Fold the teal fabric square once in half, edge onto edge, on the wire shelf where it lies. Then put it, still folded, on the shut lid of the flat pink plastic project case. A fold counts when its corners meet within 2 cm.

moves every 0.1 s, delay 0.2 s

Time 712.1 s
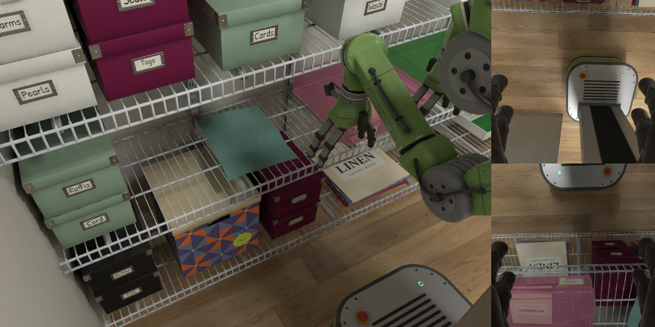C546 R616660448500600500411500454126t518426647i518574647m482574647r482426647e677625410 L558667425500600501589500545126t518574647i518426647m482426647r482574647e590628359

hold
R500501500 L501501500
R500506500e500506500 L501506500e500506500
R501513499e500513500 L500512500e500513500
R501518499e501519500 L500518499e500519500
R500523500e500523500 L500523499e500522499
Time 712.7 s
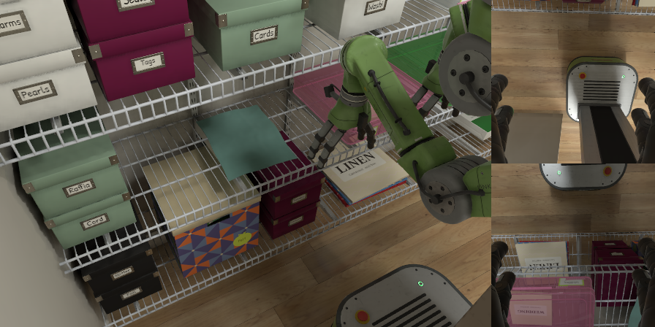C546 R616662448500600500411500454126t518426647i518574647m482574647r482426647e677627410 L558669425500600501589500545126t518574647i518426647m482426647r482574647e590629359

R500526500e500525500 L500526500e500525499
R500524499e500525500 L500525500e500524500
R500522500e500523500 L500523500e500523500
R501522500e500522500 L501521499e500522500
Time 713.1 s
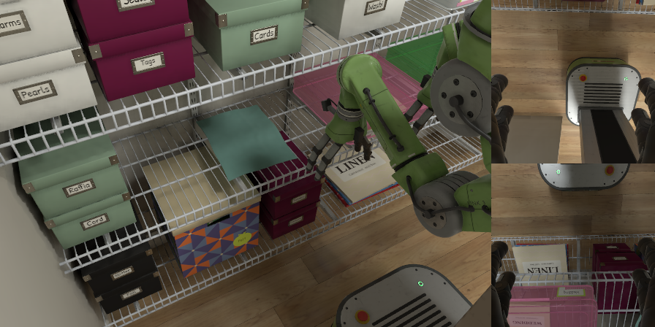C546 R616673448500600500411500454126t518426647i518574647m482574647r482426647e677636410 L558680425500600501589499545126t518574647i518426647m482426647r482574647e590638359

R501522499e500523500 L501522499e500523500
R500522499e500522500 L500521500e500522500
R500520500e500520500 L500520500e500520500
R500519500e500520500 L500519500e500520500
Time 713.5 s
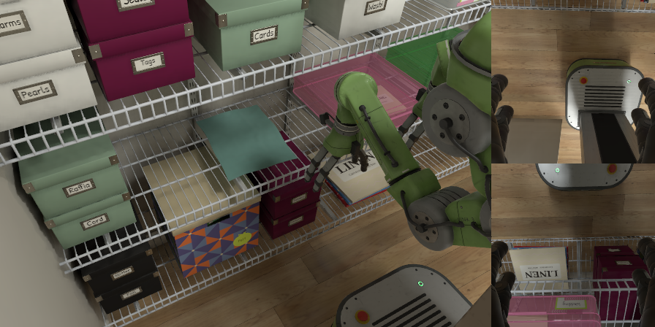C546 R616683448500600500411500454126t518426647i518574647m482574647r482426647e677647410 L558690425500600501589500545126t518574647i518426647m482426647r482574647e590649359

R500520499e500521500 L500520499e500521500
R500520499e500520500 L500520499e500521500
R501520500e500520500 L501520499e500520500
R501520500e500520500 L501519500e500520500
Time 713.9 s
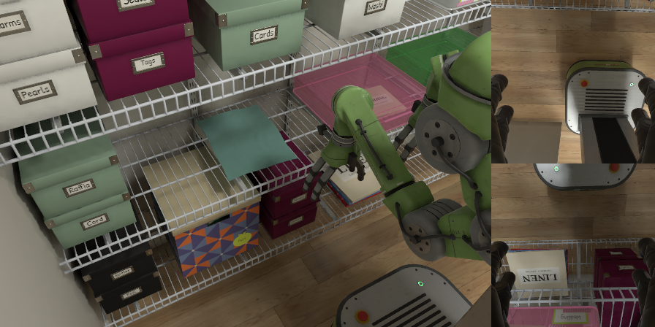C546 R616692448500600500411500454126t518426647i518574647m482574647r482426647e677656410 L558699425500600501589499546126t518574647i518426647m482426647r482574647e590658359

R500517500e500518500 L500517500e500518500
R500512499e499513501 L500512500e499514501
R500506499e500507500 L500506500e499508501
hold
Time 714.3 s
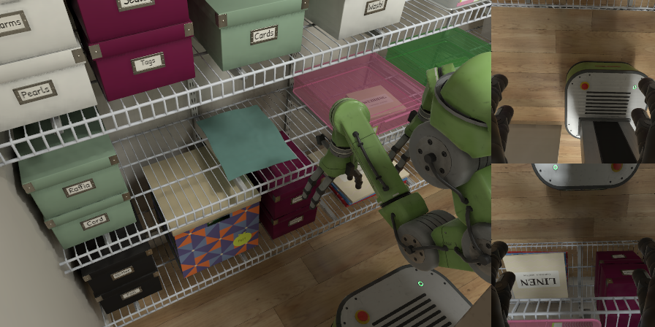C546 R616700448500600500411500454126t518426647i518574647m482574647r482426647e677664410 L558706425500600501589500545126t518574647i518426647m482426647r482574647e590666359

R501500500
hold
Re500501500 Le500501500
hold
hold
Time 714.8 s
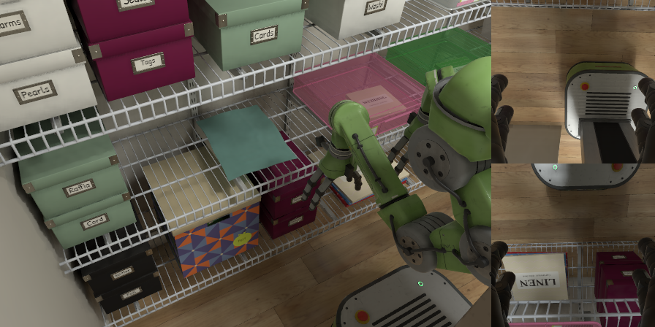C546 R616701448500600500411500454126t518426647i518574647m482574647r482426647e677666410 L558707425500600501589500545126t518574647i518426647m482426647r482574647e590668359

hold
hold
L497500500500499502500
L492501501500499504500
L486501503501498506500
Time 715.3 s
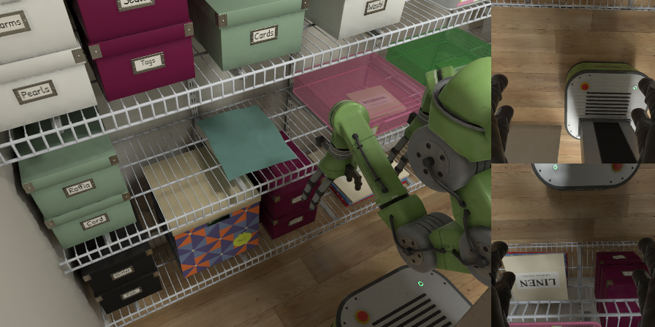C546 R616701448500600500411500454126t518426647i518574647m482574647r482426647e677666410 L558707425500600501589500546126t518574647i518426647m482426647r482574647e590668359

L481500505501497508500e498503504
L476498506501496511500e497501505
L471497508502495513500e497503506
L466495510503495515500e496504507
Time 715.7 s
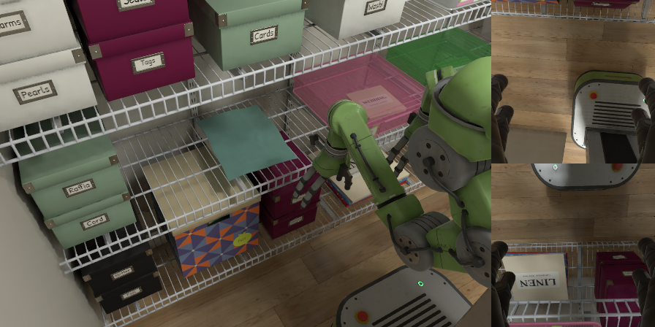C546 R616701448500600500411500454126t518426647i518574647m482574647r482426647e677666410 L550708427490599501587508549126t518574647i518426647m482426647r482574647e589670361

L461492513504494518500e496505509
L457488516506493520500
L454484518508493521500e495507510
L451479519510493523500
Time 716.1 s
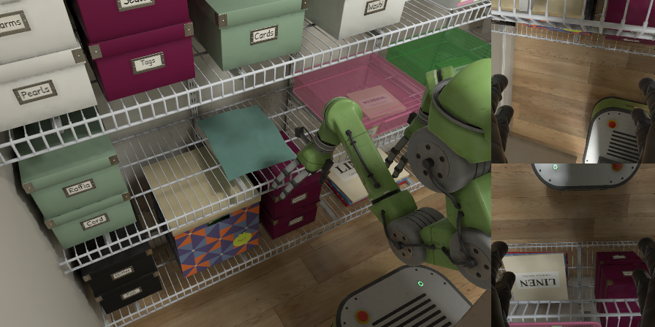C546 R616701448500600500411500454126t518426647i518574647m482574647r482426647e677666410 L534705432467594504578525557126t518574647i518426647m482426647r482574647e587671365

L449475520511493525500e494506511
L448471519513492526500
L447468516515492526500
L447465513516492527500e494508509
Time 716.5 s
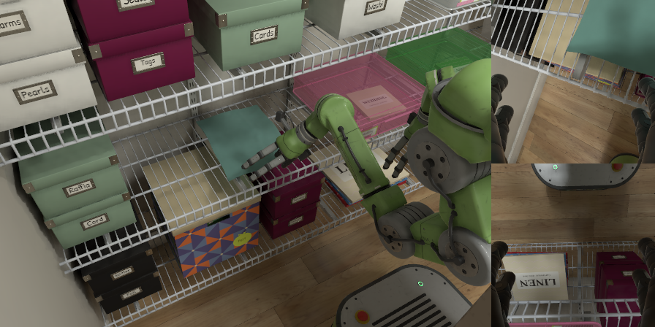C546 R616701448500600500411500454126t518426647i518574647m482574647r482426647e677666410 L511695442437577511560539570126t518574647i518426647m482426647r482574647e584674370

L448462511516493528500
L453461511517496528500
L458459513518499528500
L464458516518503527500
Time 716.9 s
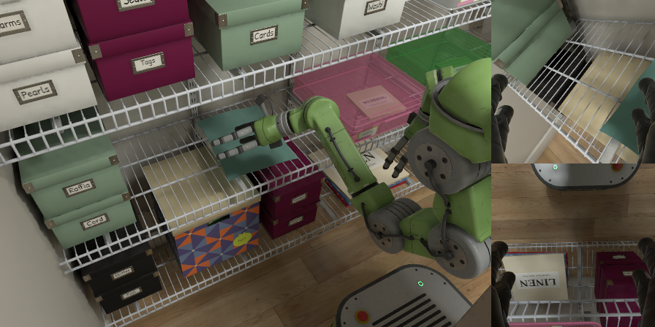C546 R616701448500600500411500454126t518426647i518574647m482574647r482426647e677666410 L487679448412544516535539585126t518574647i518426647m482426647r482574647e581677376

L470458519518507525500e491506507
L477460522517510523500
L484464524515514522500
L490468527514518520500
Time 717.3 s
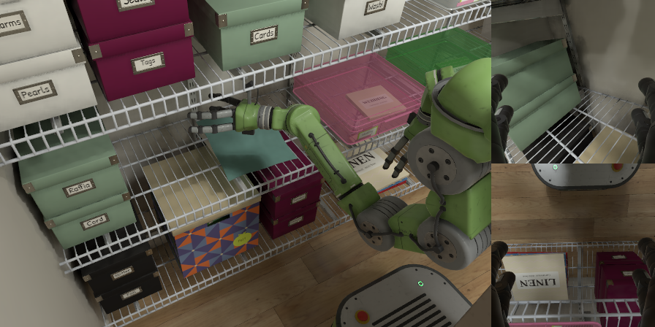C546 R616701448500600500411500454126t518426647i518574647m482574647r482426647e677666410 L472660456404503527527526593126t518574647i518426647m482426647r482574647e577681380

L495474529512520516500
L499481531509522513500
L503488531506524510500
L506496530503525507500
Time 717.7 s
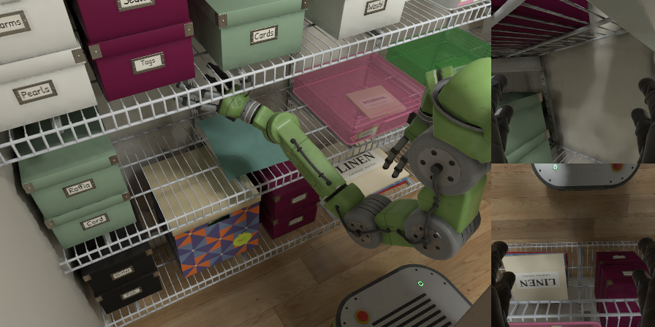C546 R616701448500600500411500454126t518426647i518574647m482574647r482426647e677666410 L468647467414475545542517589126t518574647i518426647m482426647r482574647e571685384

L508504528500525504500e485497504
Re500499500 L510510525497525501500e485499504
L510517522494525498500
L509523519492523495500
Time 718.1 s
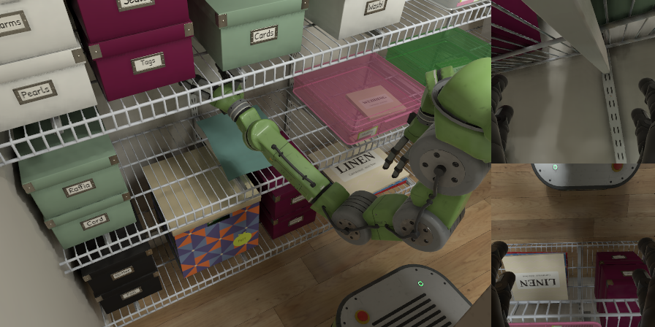C546 R616701448500600500411500454126t518426647i518574647m482574647r482426647e677666410 L471645483441464572571519567126t518574647i518426647m482426647r482574647e565685387

L509524515491521494500
L509528511490519492500
L507530506489517491500
L506530503488515491500
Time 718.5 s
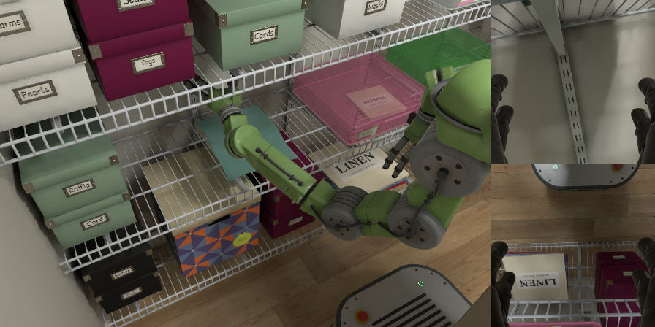C546 R616701448500600500411500454126t518426647i518574647m482574647r482426647e677666410 L476656491466476591590520538126t518574647i518426647m482426647r482574647e559683388

L505528499488513492500
L505526497488511492500
L504525495489508492500
L503521494490507493500
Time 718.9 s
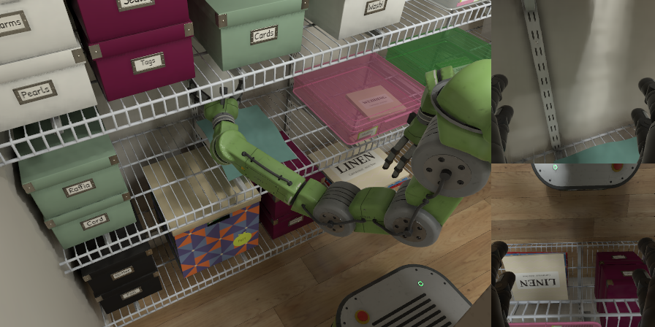C546 R616701448500600500411500454126t518426647i518574647m482574647r482426647e677666410 L479670492485496599598512516126t518574647i518426647m482426647r482574647e553680389

L502518494491506494500
L502515495492504495500
L502511495494503496500
L501506496496502498500
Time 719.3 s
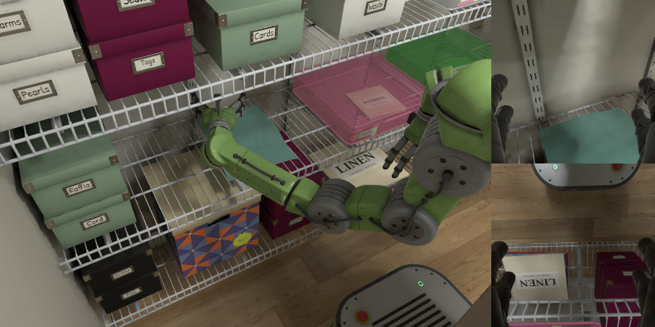C546 R616701448500600500411500454126t518426647i518574647m482574647r482426647e677666410 L480680490495511599600503505126t518574647i518426647m482426647r482574647e550677389

L501503498498501499500
hold
hold
hold
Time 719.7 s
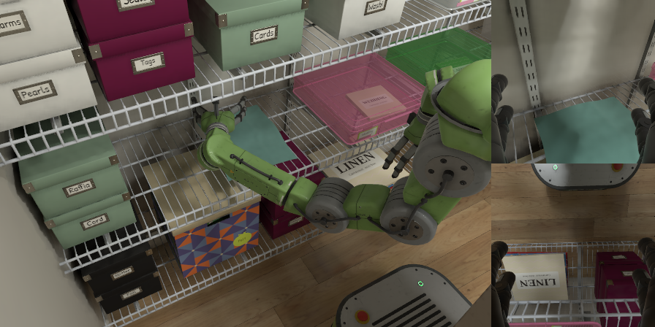C546 R616701448500600500411500454126t518426647i518574647m482574647r482426647e677666410 L480683489498516599600500502126t518574647i518426647m482426647r482574647e549676389

hold
hold
L502498499
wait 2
R501501500 L502499500499500500500i500501500m500501500r500499500
R501509501 L506500500497499499500t500494500i500506500m500506500r500494500
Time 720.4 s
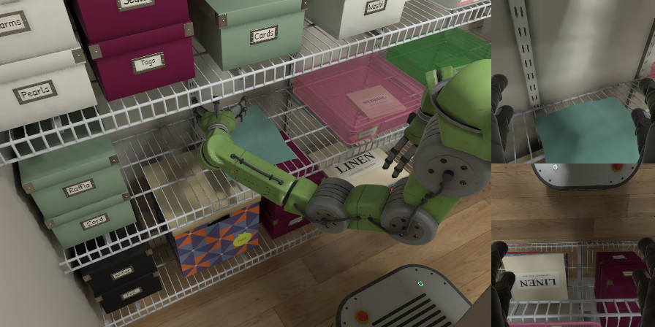C546 R616701448500600500411500454126t518426647i518574647m482574647r482426647e677666410 L481682489498516599600500502126t518574647i518426647m482426647r482574647e549676389

R502518502500501500500 L511500500495497499500t500488500i500511500m500511500r500489500
R504527503500502500500 L516500500492495499500t500489500i500511500m500511500r500489500
R505534505500503500500e504522497 L520500501490495499500t500491500i500511500m500511500r500489500
R506541507500504501500 L524501502488494498500t500494500i500511500m500511500r500489500
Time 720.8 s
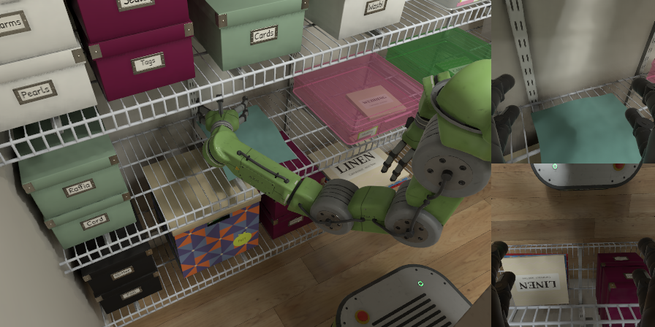C546 R616707449500600500411500455126t518426647i518574647m482574647r482426647e677669410 L483683489495522597600499506114t518565647i518435647m482435647r482565647e551677388

R508545511501506501500 L526502502486493498500t500495500i500511500m500511500r500489500
R512546516501508501500 L526501501486493498500t500495500i500511500m500511500r500489500
R516544520500511501500 L524501501487493498500t500493500i500511500m500511500r500489500
R520540525501514500500 L521501501489494499500t500492500i500511500m500511500r500489500
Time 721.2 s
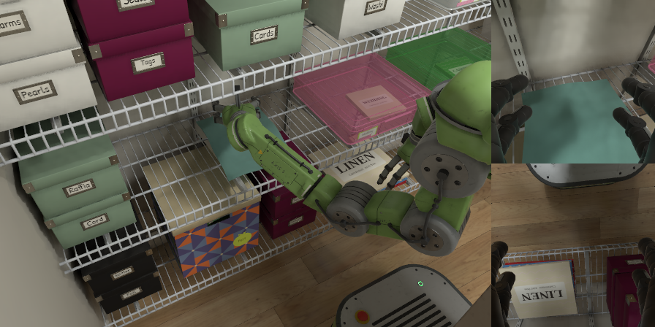C546 R619725453500600500408500462126t518426647i518574647m482574647r482426647e679681409 L494685490486540590599498516091t518556647i518449647m482449647r482551647e560677387

R523536530501515500500 L517501501491495499500t500491500i500511500m500511500r500489500
R526530533501517500500 L513501501493496499500t500491500i500512500m500512500r500488500
R529524535501518500500 L510501501494498499500t500491500i500512500m500512500r500488500
R532518536501518500500 L505499500t500492500i500512500m500512500r500488500
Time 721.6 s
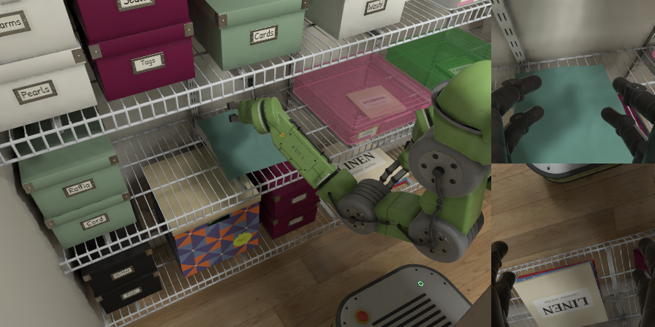C546 R628742465500600499402500482126t518426647i518574647m482574647r482426647e679688407 L502686490479554582597500525068t518546647i518462647m482462647r482538647e566675386

R534513536501518500500 Lt500489500i500511500m500511500r500489500
R534508534501518499500 Lt500488500i500506500m500506500r500494500
R533504532501516499500 Lt500487500i500504500m500504500r500496500
R529501527501514499500 Lt500496499i500506498m500507498r500493498
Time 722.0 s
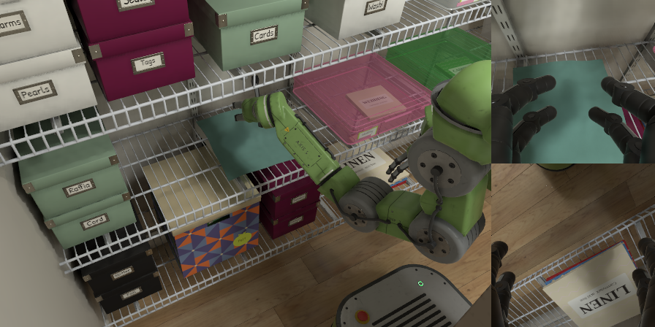C546 R642750480499600499400499509126t518426647i518574647m482574647r482426647e675691410 L503686490479558579597500526041t518533647i518476647m482476647r482524647e567674387

R525499521501511499500 Lt500488496i500520493m500520493r500480493
R520499515501508499500 Lt500498500i500501500m500501500r500499500
R514499511501506499500 Lt500490498i500510497m500509497r500491497
R507499506 Lt500501502i500490503m500490503r500510503
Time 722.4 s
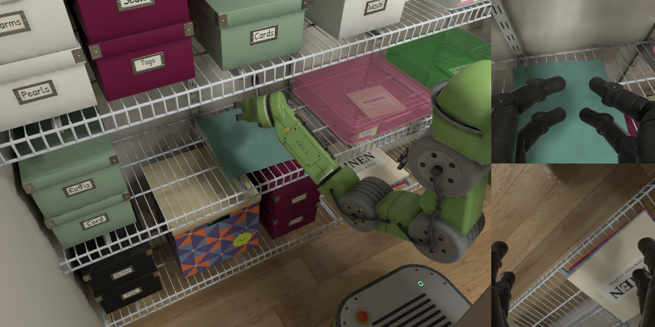C546 R654751491499600500404500528126t518426647i518574647m482574647r482426647e673692416 L503686490479558579597500526016t518520645i518488643m482489643r482511643e567674387

R502499501500501500500 Lt500502501
hold
hold
hold
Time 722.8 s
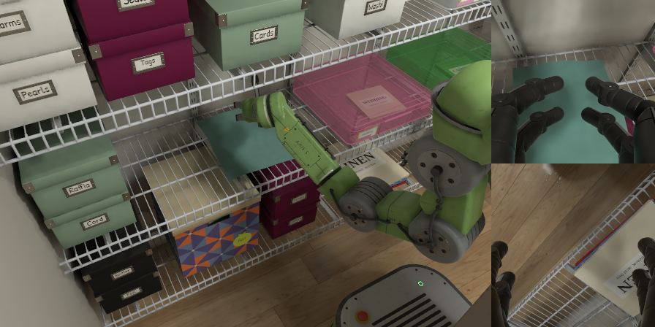C546 R656751493500600500405500532126t518426647i518574647m482574647r482426647e673692418 L503686490479558579597500526023t518520646i518481646m482481646r482519646e567674387

hold
R501500500
L500500499
hold
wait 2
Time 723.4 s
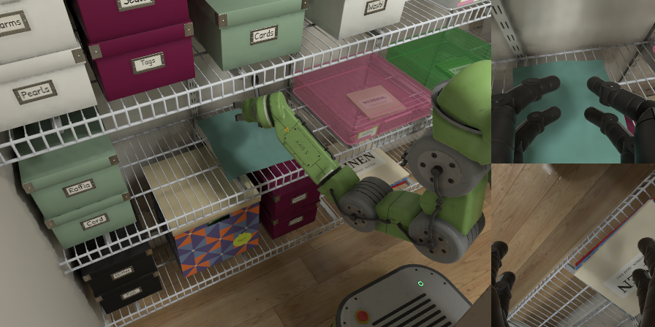C546 R656751493500600500405500532126t518426647i518574647m482574647r482426647e673692418 L503687490479558579597500526026t518521647i518479646m482479646r482521646e567674387

L501503508499501500500
L501507517
L502510524498503500500
L502512528497504500500
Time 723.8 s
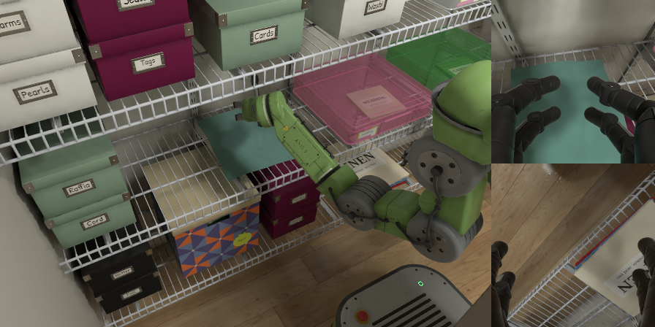C546 R657751493500600500405500532126t518426647i518574647m482574647r482426647e673692418 L503688492480558579597500525026t518521647i518479646m482479646r482521646e566674388

L502513533497504499500
L503515536497504499500
L503516537497505500500
L503516537497505500500
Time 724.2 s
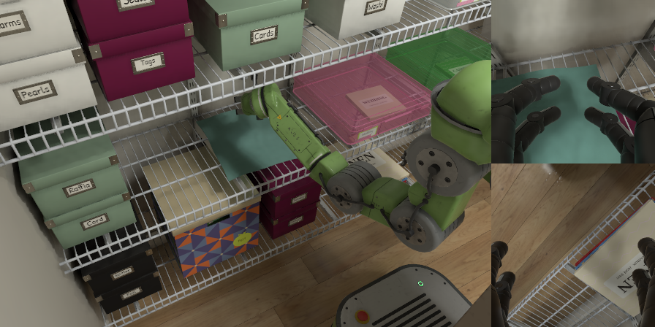C546 R656751493500600500405500532126t518426647i518574647m482574647r482426647e673692418 L504694506485562577598500519026t518521647i518479646m482479646r482521646e562671397

L503515536497505500500
L503514535497504500500
L502513531498504500500
L502511526498503500500
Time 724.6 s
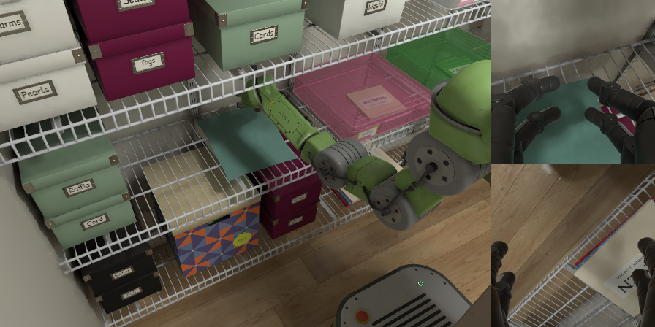C546 R656751493500600500405500532126t518426647i518574647m482574647r482426647e673692418 L505701523491566575599500512026t518521647i518479646m482479646r482521646e556666410

L502507519499502500500
L502504514499502500500
L501502506
L500500501
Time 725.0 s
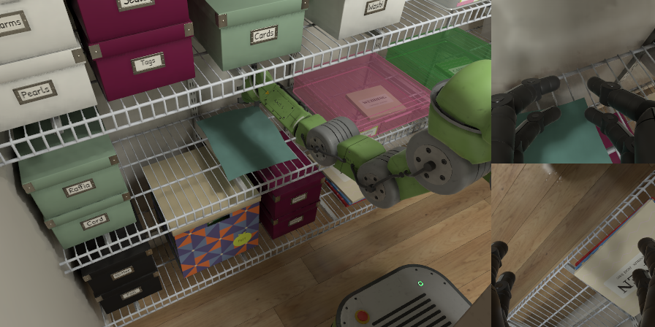C546 R656751493500600500405500532126t518426647i518574647m482574647r482426647e673692418 L506706533494568573600500508026t518521647i518479646m482479646r482521646e551659421

hold
hold
L500506498
L499513498
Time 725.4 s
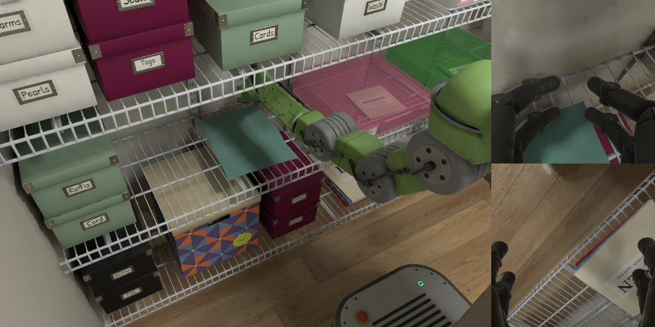C546 R656751493500600500405500532126t518426647i518574647m482574647r482426647e673692418 L506707535495568573600500507026t518521647i518479646m482479646r482521646e550657424

L498514498501499500500
L498511497
L499506498
hold
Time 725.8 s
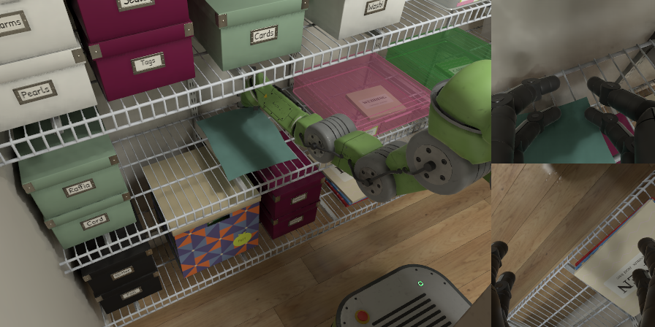C546 R656751493500600500405500532126t518426647i518574647m482574647r482426647e673692418 L506711534495568573600500507026t518521647i518479646m482479646r482521646e550658424

L501499499
hold
hold
hold
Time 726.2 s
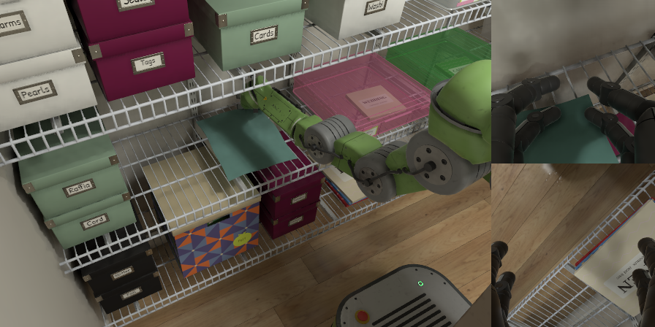C546 R656751493500600500405500532126t518426647i518574647m482574647r482426647e673692418 L505713534495568573600500507026t518521647i518479646m482479646r482521646e550659423

L500500499
L500501499
L501502499
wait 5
Lt500495500i500505500m500504500r500496500
hold
Lt500495500i500505500m500505500r500496500
Lt500495500i500505500m500505500r500496500
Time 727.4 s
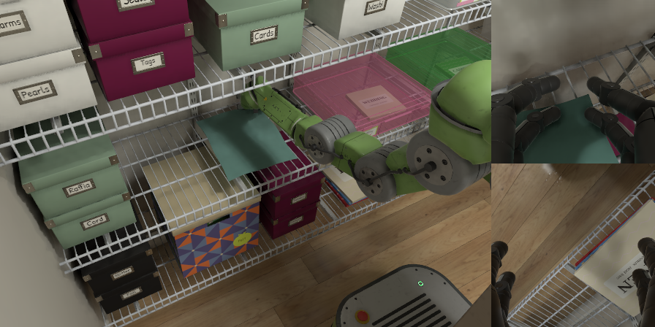C546 R657751493500600500405500532126t518426647i518574647m482574647r482426647e673692418 L505713534494568573600500508024t518520647i518480646m482480646r482520646e550659423

Lt500495500i500505500m500505500r500496500
Lt500495500i500505500m500505500r500496500
Lt500495500i500505500m500505500r500495500
Lt500495500i500505500m500505500r500495500
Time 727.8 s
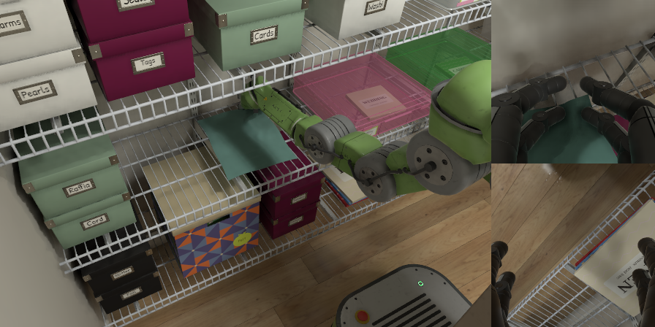C546 R657751493500600500405500532126t518426647i518574647m482574647r482426647e673692418 L505713534494568574600500508010t518513647i518486647m482485647r482516646e550659423

Lt500495500i500505500m500505500r500495500
Lt500495500i500505500m500505500r500495500
Lt500495500i500505500m500505500r500495500
Lt500494500i500506500m500506500r500495500
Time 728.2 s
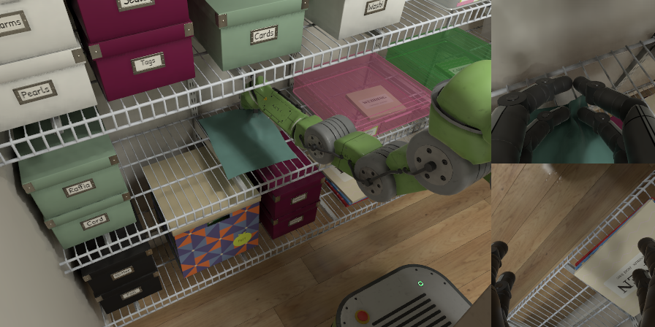C546 R657751493500600500405500532126t518426647i518574647m482574647r482426647e673692418 L505713534494568574600500508000t518507647i518492647m482490647r482512647e550659423

Li500508499m500506500r500494500
Lm500507499r500493499
Lt500494498i500508497m500504498r500496498
L501504499t500491495i500513494m500510495r500490495
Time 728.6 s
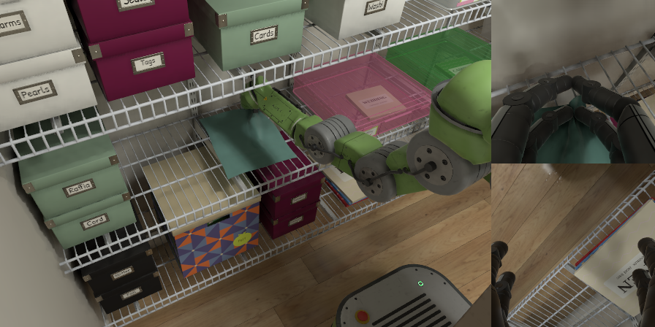C546 R657751493500600500405500532126t518426647i518574647m482574647r482426647e673692418 L505713534494568574600500508000t518505649i518492649m482493648r482509648e550659423

Lr500489495
L501498498500500500500t500491496i500513494m500510496
L503494494501499500500t500491496i500513494
L505488490503498500500
R500499499 L507483486504498501500
L508479483504497501500
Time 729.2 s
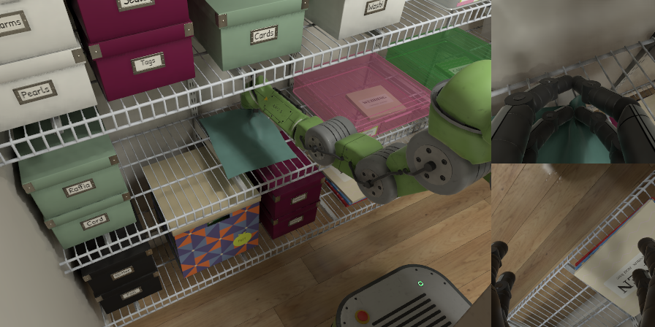C546 R656751493500600500405500532126t518426647i518574647m482574647r482426647e673692418 L506712533494567574600500508000t518504648i518493649m482494648r482509648e551660422

L509480481504497500500
L511482479505496500500
L513484474506495501500
L515484469506494501500
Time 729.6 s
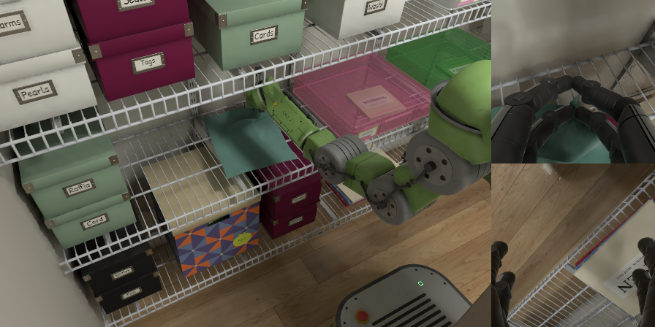C546 R656751493500600500405500532126t518426647i518574647m482574647r482426647e673692418 L509704526490563577599500512000t518504648i518493649m482494648r482509648e557666413

L517484466506494501500
L518486466506494501500
L517490466506494501500
L516495467506494502500
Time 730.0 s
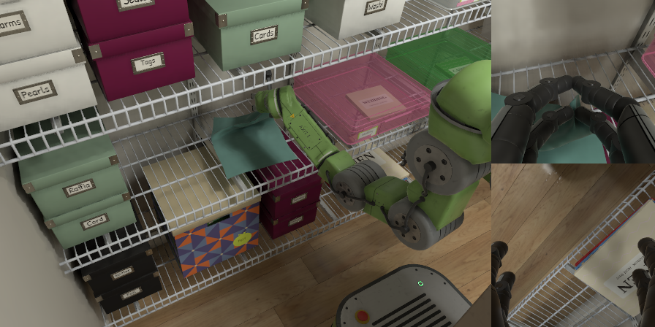C546 R656751493500600500405500532126t518426647i518574647m482574647r482426647e673692418 L515697513482556581598500521000t518504648i518493649m482493648r482509648e567674398

L516501469507494502500
L516506471507495502500
L514509473506495502500
L512509476506495502500
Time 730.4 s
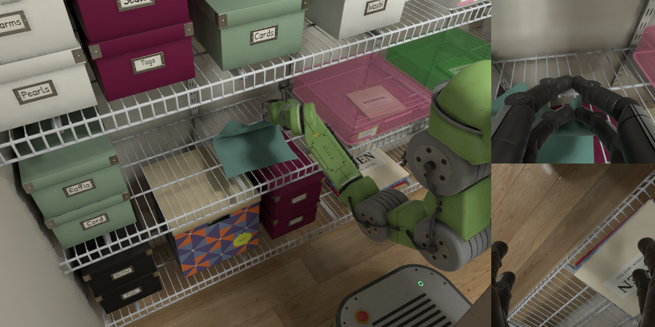C546 R656751493500600500405500532126t518426647i518574647m482574647r482426647e673692418 L522694499473548584595500530000t518504648i518493649m482493648r482509648e577679381

L510507482505497502500
L507505487503498502500
L504502493502499501500
hold
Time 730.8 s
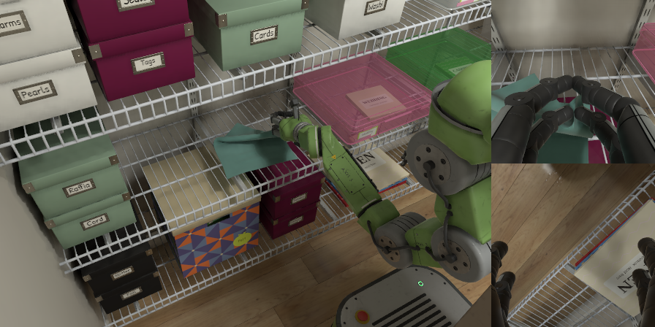C546 R656751493500600500405500532126t518426647i518574647m482574647r482426647e673692418 L527698488467540585593500536000t518504648i518493649m482493648r482509648e585682368

hold
hold
L502504495501499500500
L504509491
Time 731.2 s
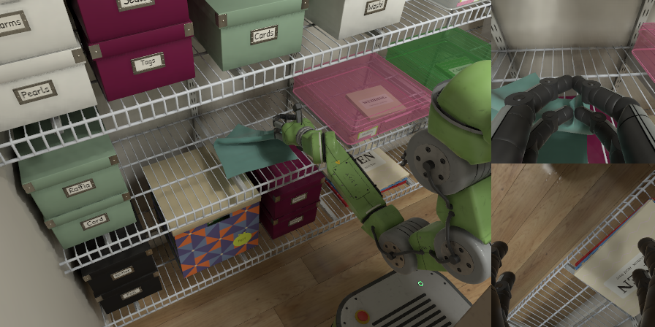C546 R656751493500600500405500532126t518426647i518574647m482574647r482426647e673692418 L528698487465538586593500537000t518504648i518493649m482493648r482509648e586683366

L505511490501499501500
L505510490502498501500
L506511490
L506511490502499500500
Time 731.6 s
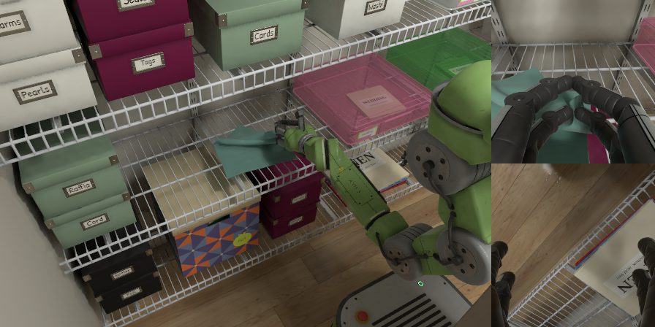C546 R656751493500600500405500532126t518426647i518574647m482574647r482426647e673692418 L529702484464536586592500539000t518504648i518493649m482493648r482509648e588683363

L505509491502499501500
L504508492501499501500
L502504495
hold
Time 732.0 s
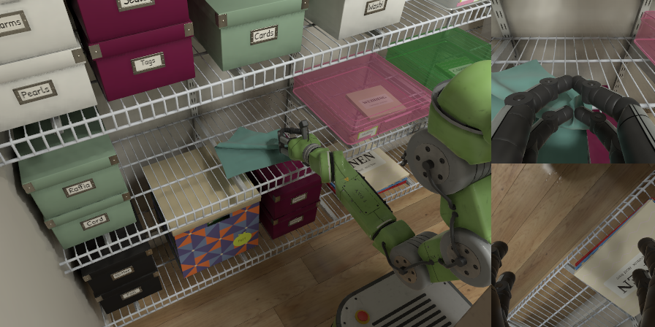C546 R656751493500600500405500532126t518426647i518574647m482574647r482426647e673692418 L531706480462535586591500541000t518504648i518493649m482493648r482509648e591684358

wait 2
Lt500493497i500511495m500509496r500491497
Lt500502498i500501497m500500498r500499498
Lt500513499i500490498m500489499r500509499
Lt500517499i500485498m500485499r500513499
Lm500486500r500512500
